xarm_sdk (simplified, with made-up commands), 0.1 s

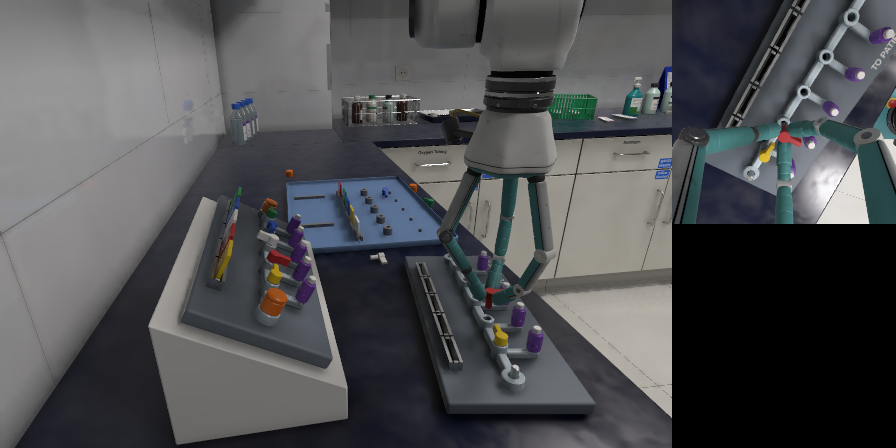R 548 -118 73, -2 -2 -100, -89 46 1, 8, tips 0 -10 199, 9 5 198, -9 5 199. Base. Camera 883 165 326, -41 -83 -38, -89 45 -2
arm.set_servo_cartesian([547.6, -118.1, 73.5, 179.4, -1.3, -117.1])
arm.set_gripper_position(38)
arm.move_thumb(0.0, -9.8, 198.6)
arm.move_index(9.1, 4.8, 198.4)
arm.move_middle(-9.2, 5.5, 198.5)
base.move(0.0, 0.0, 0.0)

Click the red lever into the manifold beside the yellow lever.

arm.set_servo_cartesian([546.2, -117.1, 70.3, 179.5, -1.5, -117.8])
arm.set_gripper_position(0)
arm.move_thumb(0.0, 0.3, 195.5)
arm.move_index(-4.1, -2.0, 193.4)
arm.move_middle(3.7, -3.5, 193.5)
base.move(0.0, -0.1, 0.0)
